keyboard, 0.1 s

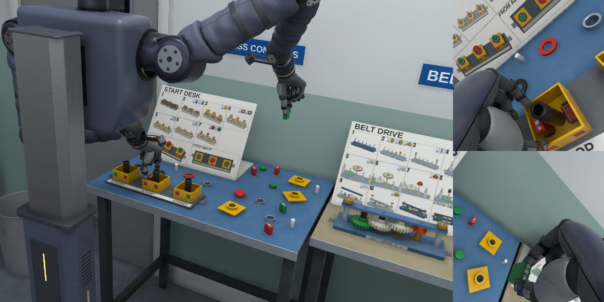R 225 376 1311, 13 99 -7, 47 0 88, 10, tips 15 30 124, 15 63 125, 6 45 63, -10 43 56, -22 42 51. L -206 642 1332, -3 100 2, -41 1 -91, 31, tips 15 -15 125, 14 -78 126, 6 -44 74, -10 -41 65, -21 -39 59. Camera 700, 3 38 93, 100 -8 0

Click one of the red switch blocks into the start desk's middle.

R> x10 L> x2 thumb 0 -6 0 index 0 9 0
